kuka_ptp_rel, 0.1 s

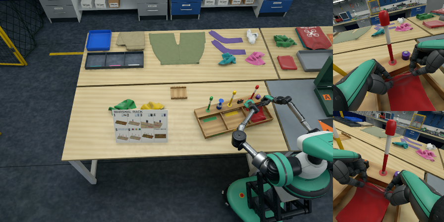R joints 50 17 -28 71 42 -63 23, 661 -88 83, -3 42 -90, 100 8 0, 0, tips 14 39 123, 17 52 125, 7 45 63, -11 43 56, -22 42 51. L joints 79 25 -84 74 52 -45 73, 652 -1 86, 3 -42 -90, -100 -8 0, 0, tips 15 -40 123, 16 -54 125, 7 -45 62, -11 -43 55, -22 -42 50. Torso joints 260. Base. Camera -254 940 1725, 52 -11 -84, -21 -98 0

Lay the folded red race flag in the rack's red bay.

R: PTP_REL {A1 -0.11, A2 0.02, A3 -0.01, A4 0.06, A5 -0.02, A6 0.06, A7 0.01}
L: PTP_REL {A1 -0.05, A2 -0.11, A3 0.00, A4 -0.28, A5 0.05, A6 0.14, A7 -0.16}
